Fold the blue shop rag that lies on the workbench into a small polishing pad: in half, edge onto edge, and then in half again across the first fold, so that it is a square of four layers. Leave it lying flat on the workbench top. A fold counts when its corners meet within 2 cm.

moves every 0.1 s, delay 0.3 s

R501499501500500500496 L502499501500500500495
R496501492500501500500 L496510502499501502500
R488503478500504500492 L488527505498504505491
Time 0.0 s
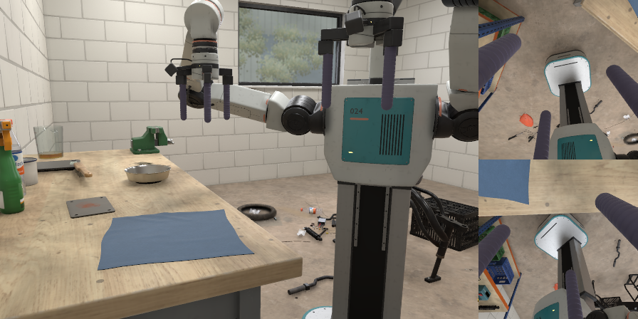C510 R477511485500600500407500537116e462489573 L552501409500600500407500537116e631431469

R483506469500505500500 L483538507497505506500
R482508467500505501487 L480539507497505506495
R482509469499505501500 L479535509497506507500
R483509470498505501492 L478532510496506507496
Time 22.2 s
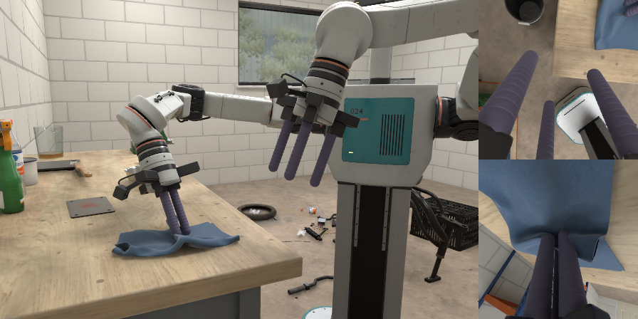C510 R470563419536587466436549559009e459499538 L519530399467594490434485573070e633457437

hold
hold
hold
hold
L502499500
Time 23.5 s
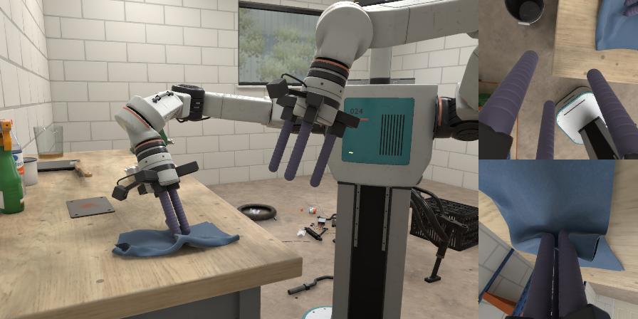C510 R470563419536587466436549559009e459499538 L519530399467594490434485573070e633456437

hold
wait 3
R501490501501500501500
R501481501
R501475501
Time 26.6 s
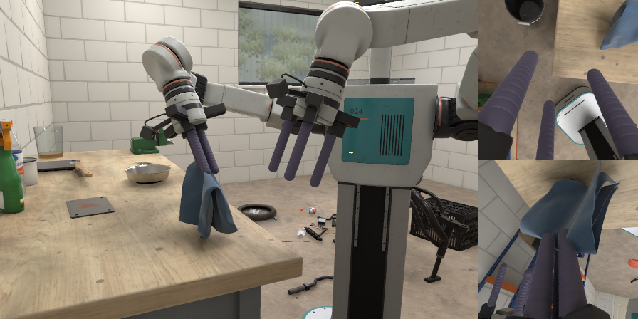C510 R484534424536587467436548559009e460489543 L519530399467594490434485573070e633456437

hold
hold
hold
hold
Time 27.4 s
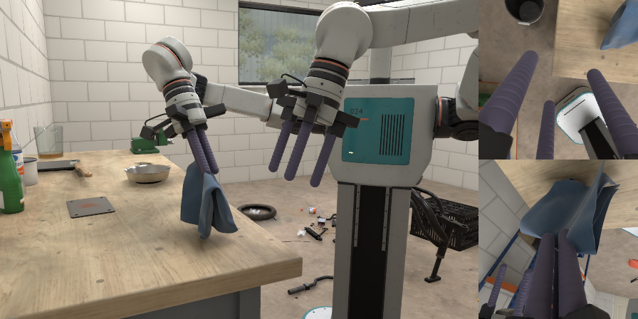C510 R484534424536587467436548559009e460489543 L519530399467594490434485573070e633456437

R488505492503501495500
R487505493502500496500
R487505492502500497500
R487506491502500498500
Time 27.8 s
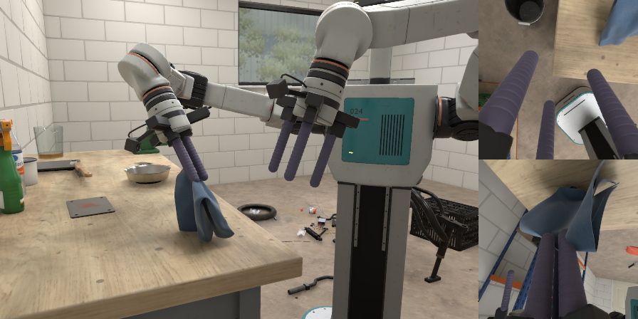C510 R478537420545585473441551562009e461489535 L519530399467594490434485573070e633457437

R487506491502500498500
R487507491501500498500e505509478
R488507492501501498500
R488508493
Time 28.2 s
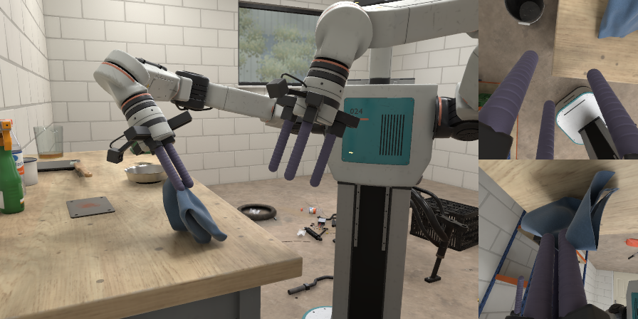C510 R472540416550583476444552564009e463490527 L519530399467594489434485574070e633456437

R488510493501500499500
R489511493
R490512493
R490512493500500500500
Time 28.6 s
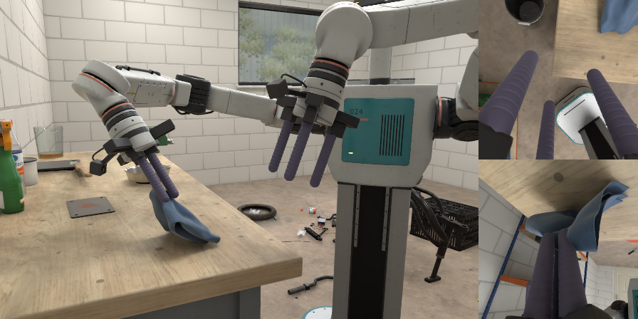C510 R466544412553582478446552566009e465493520 L519530399467594490434485573070e633457437

R490513493500500499500
R491514493
R490516494
R490517495
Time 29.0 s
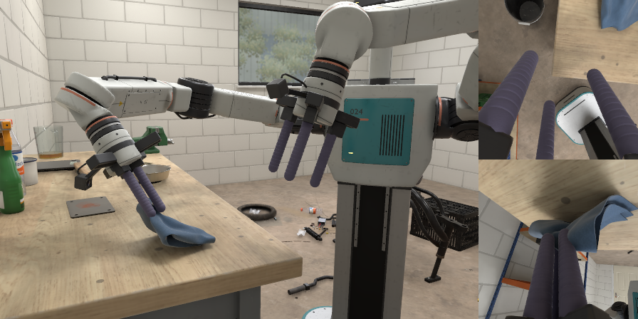C510 R460549409554582479446553566009e467496512 L519530399467594490434485573070e633456437

R492516495
R493512495500500501509
R494507495500500502500
R496502495499500503511
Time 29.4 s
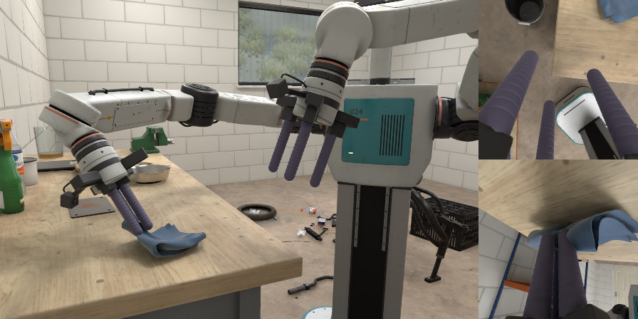C510 R455557405555581479447553566009e471501504 L519530399467594490434485573070e633456437

R497499496498500504500
R497498497497501505510
R496498497496501505500
R496497496497500505500
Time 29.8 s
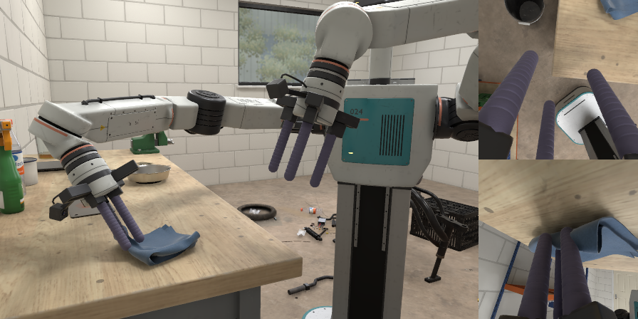C510 R451561402553582479446553565020e476505496 L519530399467594490434485573070e633456437

R494498495497500505500
R492497494497500506500
R492496495497500506500
R494494496497500505504
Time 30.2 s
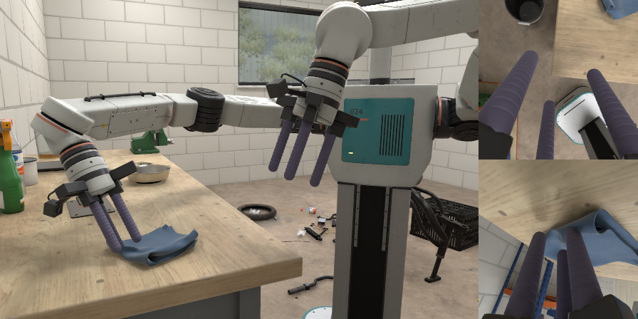C510 R449561400548584475442552563030e475503497 L519530399467594489434485574070e633456437

R496486498497500504500
R499477499498500503509
R500474501499500504500
R503477502500500505510
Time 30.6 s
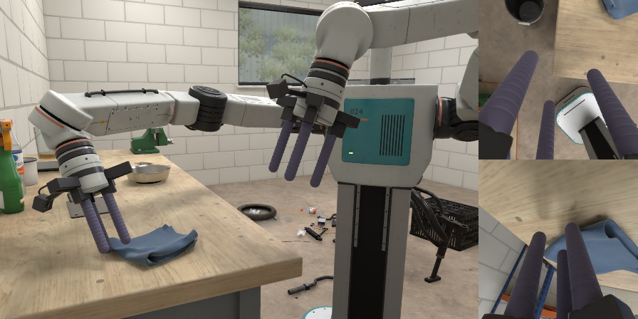C510 R444560397541587471438550561030e477502495 L519530399467594490434485573070e633456437

R506479503501500508500e495486508
R510481505503499510510
R516483507503499511500
R521484508503499511510
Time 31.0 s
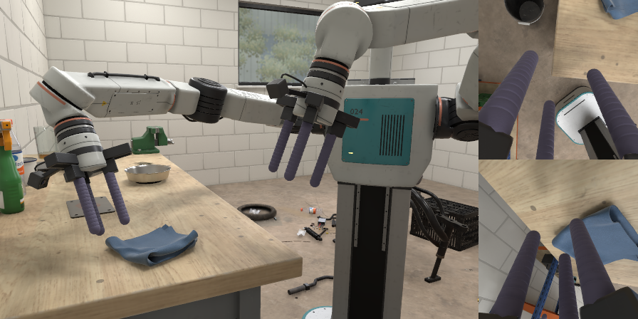C510 R443550396536588470435547560049e476496498 L519530399467594490434485574070e633456437

R526484510503498510500
R531485512504498510510e503472513
R536486514504499511500e504471512
R541486515504499511511
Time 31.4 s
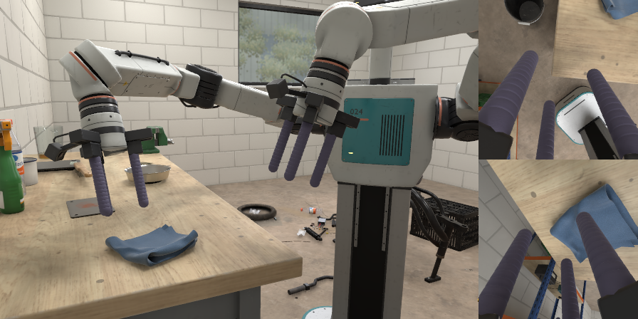C510 R451542399520595475427531561069e472484509 L519530399467594490434485573070e633456437

R545489516504499510500
R546491516504499510500
R531494511503499506500
hold
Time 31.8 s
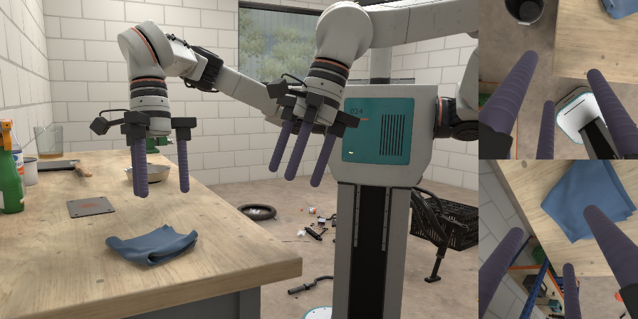C510 R465537404506598479422517561091e473473515 L519530399467594490434485573070e633456437

R501499501
hold
R501499501500499500500
R501502505501493501500e497508497
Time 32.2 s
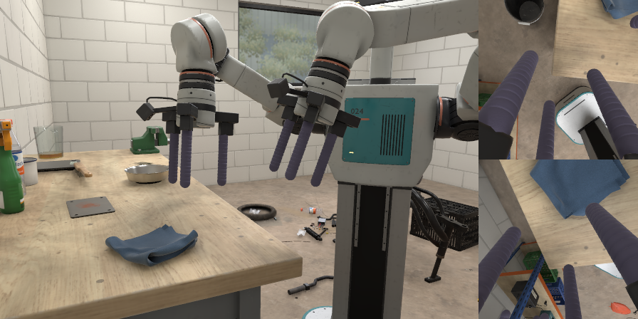C510 R477535408496598483421507560091e476466518 L520530399467594490434485574070e633456437

R499507509503486501500e494512498
R497510511504483501500e494512498 L501499501
R497509511504482501500e495511498
R498509511504482501500
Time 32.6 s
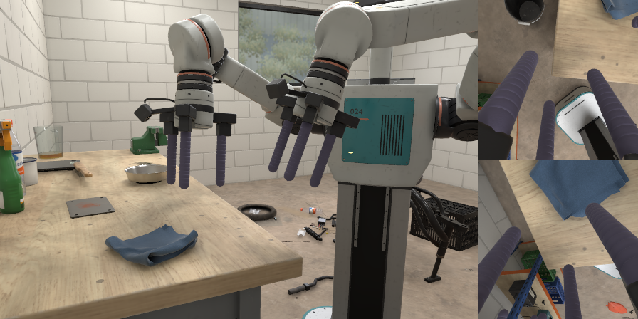C510 R477535409497599484418507557091e475467518 L519530399467594490434485573070e633457437

R498509511504482501500
R497509511504483501500
R497509511504483500500
R497509511504482500500
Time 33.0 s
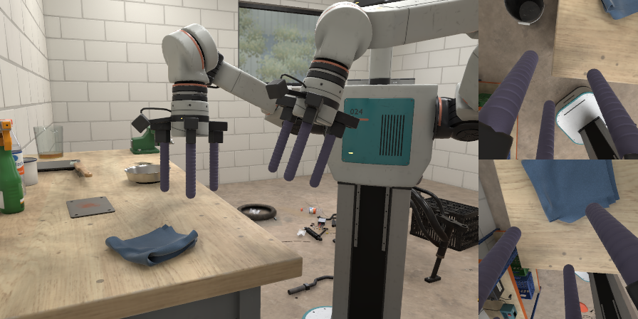C510 R475541414499599490404502529091e472472519 L519530399467594490434485573070e633457437

R497509511504482501500e496511498
R497509511504483501500e496512498
R497509511503484501500
R499505507502490501500
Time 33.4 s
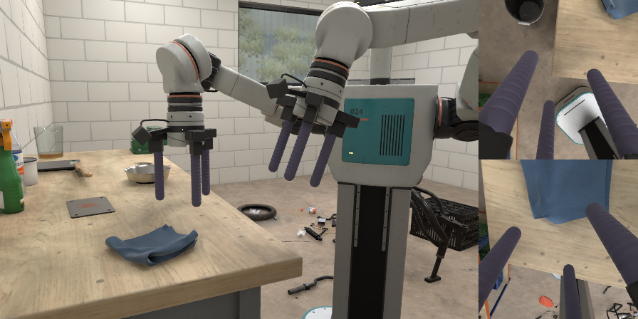C510 R473545418501600496400501502091e470476520 L519530399467594490434485573070e633457437

hold
hold
R501498500500500500500
hold
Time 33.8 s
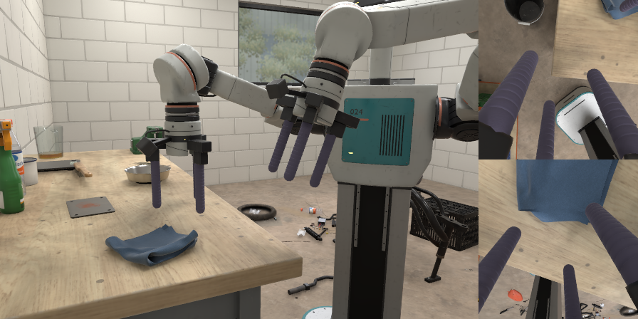C510 R472549422500600500401500483091e469478521 L519530399467594490434485574070e633457437

R501499501500500500491
R499500500497505502500
R495500499493510505483
R493500498491512506500
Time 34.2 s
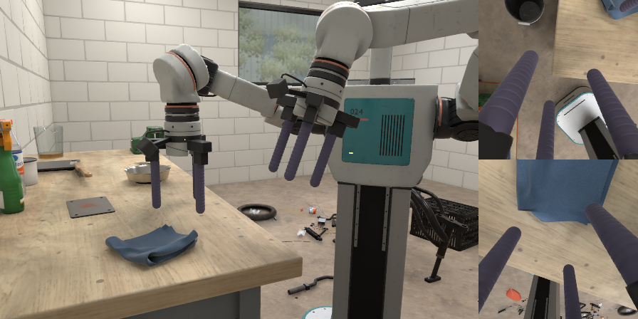C510 R471549422500600500402500483091e469478521 L519530399467594490434485573070e633457437

R494502498491512506492
R495504499491512506500
R496505498491512506492e496503508
R496506499491512506500e496505506
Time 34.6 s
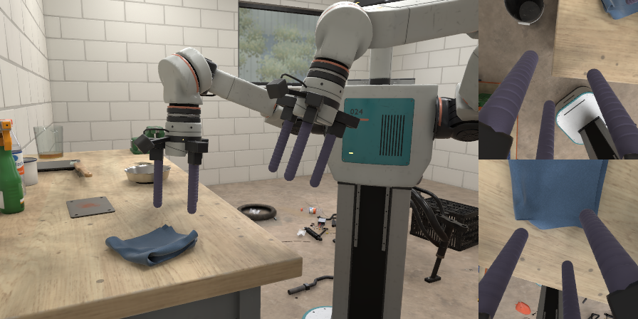C510 R469549421494599492400494495074e467478525 L519530399467594490434485574070e633457437

R498508499492511505500
R499513500495507504500
R500517501
R501512501
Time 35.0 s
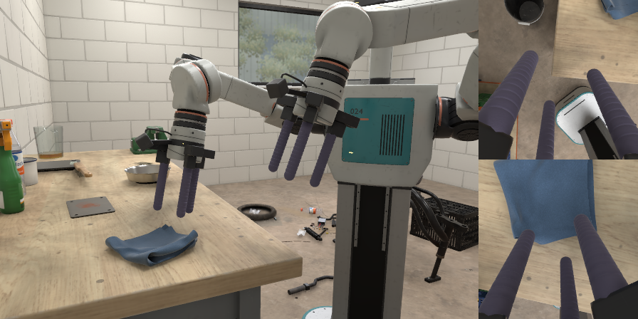C510 R467552420483597481402485515057e465479530 L519530399467594490434485573070e633456437

R501503500
hold
hold
hold
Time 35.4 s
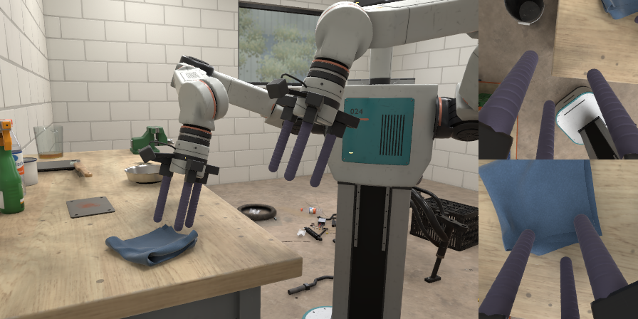C510 R466559420478595478404483522057e465480530 L519530399467594490434485573070e633457437

R501501499
R500504498
R500506498
R501506500
R502505501
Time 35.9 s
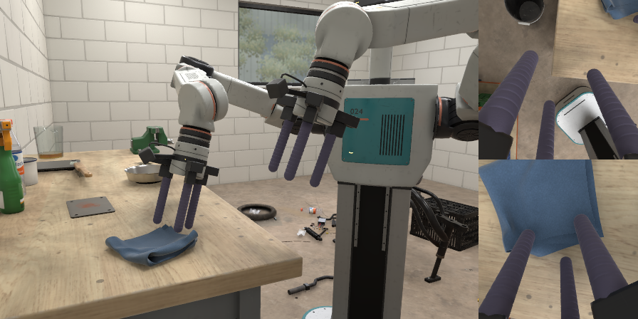C510 R466559419478595478404483522057e465480530 L519530399467594490434485574070e633456437

R502504501
R501502501
hold
hold
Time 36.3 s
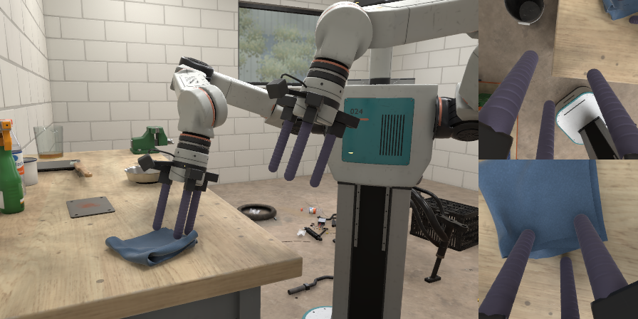C510 R466562419478595478404483522057e465481529 L519530399467594490434485573070e633457437

hold
hold
R501501501
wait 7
R501501501500500500504
R501500501
R500500501500500500507
R499501501
R499501502500500500504
R499500502
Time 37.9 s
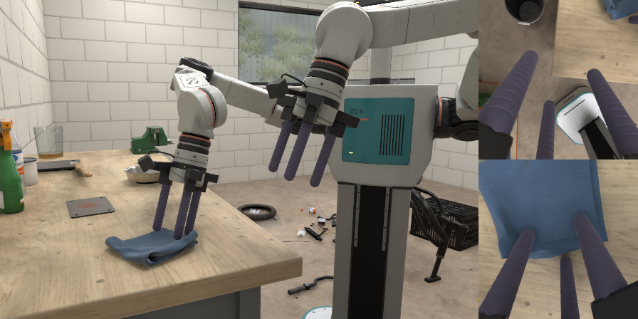C510 R466562419478595478404483522064e465481529 L519530399467594490434485573070e633457437

R499500501500500500504
R498500501
R498500502
hold
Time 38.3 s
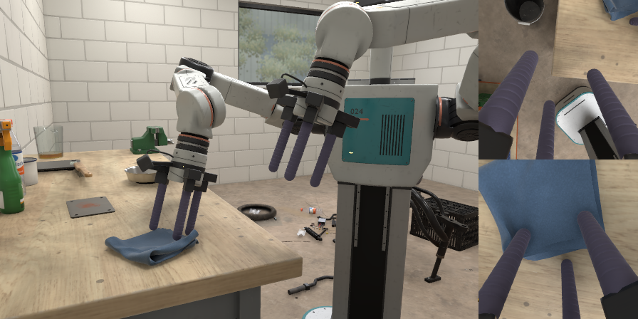C510 R465562419479595478404483522071e465481529 L519530399467594490434485573070e633457437

hold
hold
R501493501
R501486501501500500503
R502483501502498499500
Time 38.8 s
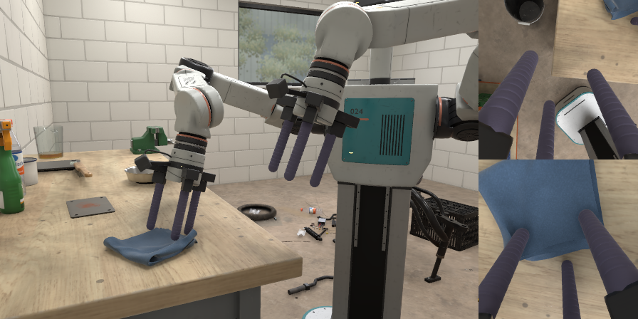C510 R464562419479595478404483522071e465481529 L519530399467594490434485574070e633457437

R503485501504495498506
R504486503506491496500
R506488504508488494504
R508489504510488493500
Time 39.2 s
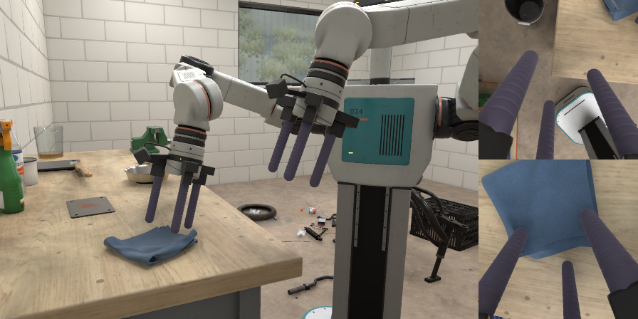C510 R464558420480596479403484520074e465479529 L519530399467594490434485574070e633457437

R510489504510488493504
R511490505510487493500e505502484
R511492506509488494500
R507495505506493496500
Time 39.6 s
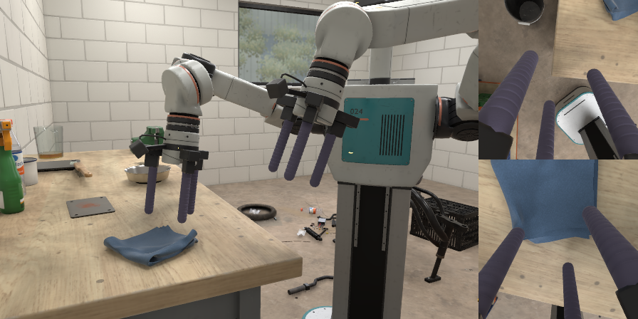C510 R467552421492599490400492500086e467477525 L519530399467594490434485573070e633456437

hold
hold
hold
R505501502500492499500
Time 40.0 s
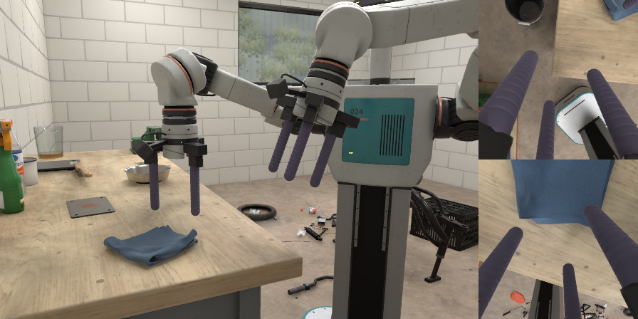C510 R470550423500600500401500486086e468478522 L519530399467594490434485573070e633456437

R508504504499484498500
R508506504499482498500
R507507503499482498500
R506509502499482498500e496514498
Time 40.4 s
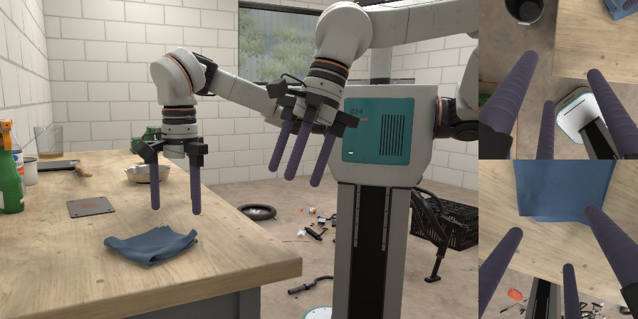C510 R471550423501600500402501481086e468478522 L519530399467594490434485574070e633456437

R504511502500484498500
R503513502500490498500
R502513501500497499503
R502512501
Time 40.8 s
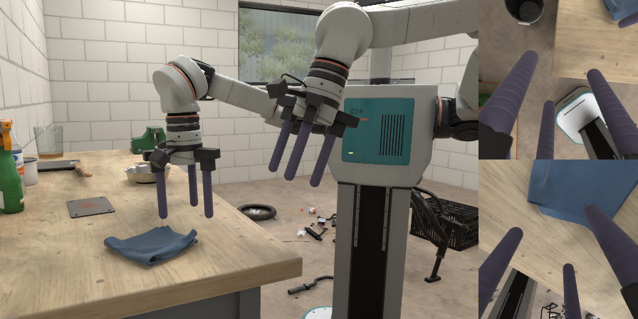C510 R473554424505600499411504454086e466482523 L519530399467594490434485573070e633457437

R502511500499500500505
R502509500
R502506500
R502503500
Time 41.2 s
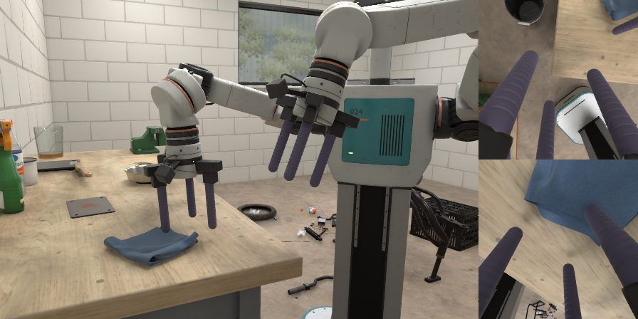C510 R474560424507600500416506446089e465486522 L519530399467594490434485574070e633457437

hold
hold
hold
hold
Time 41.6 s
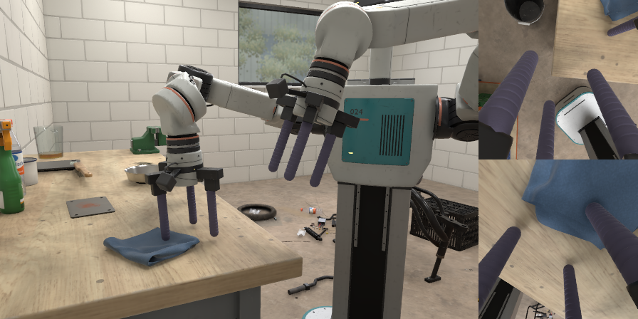C510 R474563424506600499416505446091e465487522 L519530399467594490434485574070e633457437

hold
R502501501
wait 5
R502501501501500500504
R503501500
R503501500500500500506
R503502500
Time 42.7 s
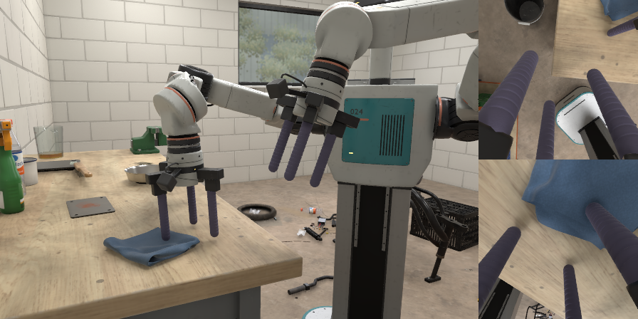C510 R474563424506600500416505446091e465487522 L519530399467594490434485573070e633457437

R503502500500500499504
R503501500
hold
R503502501
